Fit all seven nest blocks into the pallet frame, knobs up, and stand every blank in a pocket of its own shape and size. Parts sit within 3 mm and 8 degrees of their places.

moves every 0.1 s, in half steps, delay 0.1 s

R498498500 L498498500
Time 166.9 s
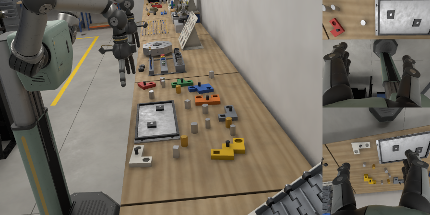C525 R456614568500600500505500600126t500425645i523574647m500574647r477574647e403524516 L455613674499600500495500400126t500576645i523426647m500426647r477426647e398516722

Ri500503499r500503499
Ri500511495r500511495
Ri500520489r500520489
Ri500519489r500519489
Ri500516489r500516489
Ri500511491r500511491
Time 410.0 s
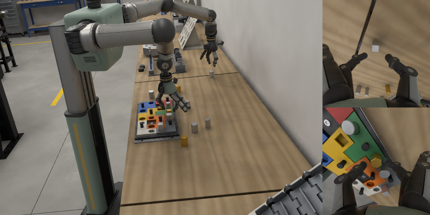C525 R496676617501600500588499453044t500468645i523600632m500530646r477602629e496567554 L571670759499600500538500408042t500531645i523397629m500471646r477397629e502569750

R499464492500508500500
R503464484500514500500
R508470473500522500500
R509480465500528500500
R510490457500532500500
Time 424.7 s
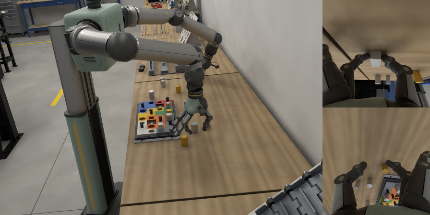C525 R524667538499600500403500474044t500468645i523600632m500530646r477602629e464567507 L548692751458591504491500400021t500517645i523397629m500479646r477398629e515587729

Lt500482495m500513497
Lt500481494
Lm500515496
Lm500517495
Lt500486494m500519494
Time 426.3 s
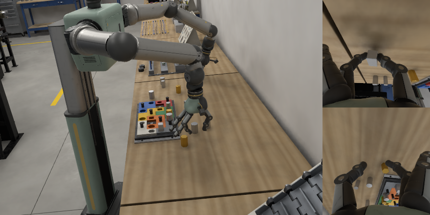C525 R524667539499600500403500474044t500468645i523600632m500530646r477602629e464567507 L549685750472596501497501400018t500510645i523397629m500474648r477398629e506575746

L507478491500490478500
L507484491500490478500
L507490491502490476500
L509492491502490474500
L511494491502488474500
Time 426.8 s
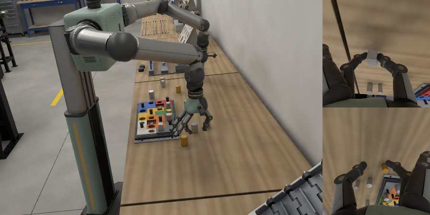C525 R524667539499600500403500474044t500468645i523600632m500530646r477602629e464567507 L552682748494600501507502400018t500509645i523397629m500474648r477398629e494572759

L511496489504488474500
L511498489504488474500
Re504500504 L513498487504488474500e468518523
L513498487506488473500e472520519
L511498487505488471500
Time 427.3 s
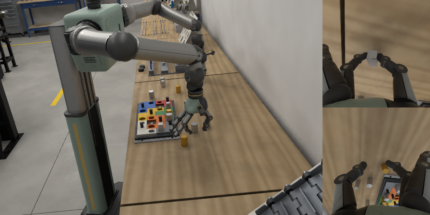C525 R524667539499600500403499474044t500468645i523600632m500530646r477602629e464567507 L557682745518598506519503402018t500509645i523397629m500474648r477398629e484575766

L513496487505488471500
L513498487508488473500
L515500485508488473500
L513502485510488473500
L513502485510488473500
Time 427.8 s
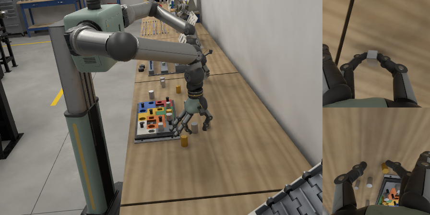C525 R524667539499600500403500474044t500468645i523600632m500530646r477602629e464567507 L562682742540590516531504405018t500509645i523397629m500474648r477398629e480577768

L513500483510488473500
L513498485510488475500
L515498487510488475500
L515498487512490475500
L513502487512490477500
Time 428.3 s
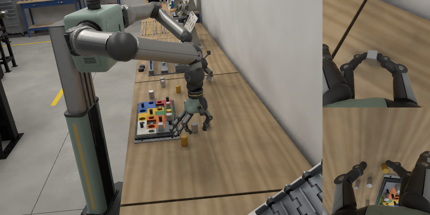C525 R524667539499600500403500474044t500468645i523600632m500530646r477602629e464567507 L567683739558576530542504409018t500509645i523397629m500474648r477398629e485579765

L511502487512488477500
L511502489512488477500
L511502491512490479500
L509504491510490479500
L507504491510490481500
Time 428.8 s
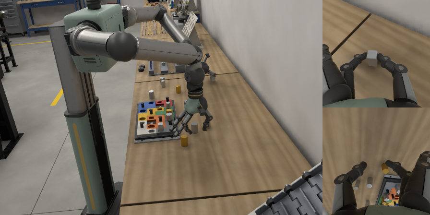C525 R524667539499600500403500474044t500468645i523600632m500530646r477602629e464567507 L571684736568559544552504415018t500509645i523397629m500474648r477398629e494584758

L507504491513492483500
L507504491513492483500
L508504495511492483500
L506502495509492487500
L502500496505496492500
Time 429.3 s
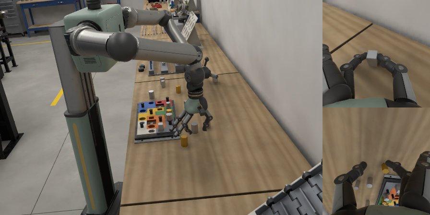C525 R524667538499600500403500474044t500468645i523600632m500530646r477602629e464567507 L573685735572544554559504419018t500509645i523397629m500474648r477398629e500592751

hold
hold
hold
L500498500500500502500
L502500498503500506500
L500502500503500510500
